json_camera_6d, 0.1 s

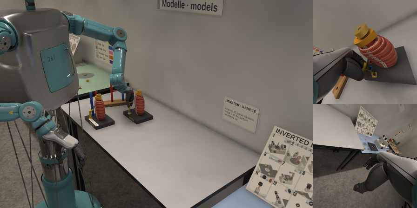R -303 206 943, 1 91 41, 97 9 -23, 65, tips 15 7 125, 21 87 126, 4 87 125. L -164 5 1625, 0 91 41, -35 38 -86, 4, tips 15 -37 124, 21 -56 125, 3 -55 125. Base. Camera 750, 0 -91 -41
{"right": {"position": [-0.303, 0.206, 0.943], "rotation": [0.245, -0.397, 0.885, 0.970, 0.092, -0.227], "gripper": 0.065, "thumb": [0.015, 0.007, 0.125], "index": [0.021, 0.087, 0.126], "middle": [0.004, 0.087, 0.125]}, "left": {"position": [-0.164, 0.005, 1.625], "rotation": [0.938, 0.142, -0.317, -0.347, 0.381, -0.857], "gripper": 0.004, "thumb": [0.015, -0.037, 0.124], "index": [0.021, -0.056, 0.125], "middle": [0.003, -0.055, 0.125]}, "base": [0.000, 0.000, 0.000]}

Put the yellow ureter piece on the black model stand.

{"right": {"position": [-0.303, 0.206, 0.943], "rotation": [0.245, -0.397, 0.885, 0.969, 0.092, -0.227], "gripper": 0.065, "thumb": [0.015, 0.007, 0.125], "index": [0.021, 0.087, 0.126], "middle": [0.004, 0.087, 0.125]}, "left": {"position": [-0.165, 0.008, 1.627], "rotation": [0.935, 0.146, -0.323, -0.355, 0.380, -0.854], "gripper": 0.000, "thumb": [0.015, -0.045, 0.122], "index": [0.020, -0.051, 0.123], "middle": [0.004, -0.052, 0.124]}, "base": [0.000, 0.000, 0.000]}
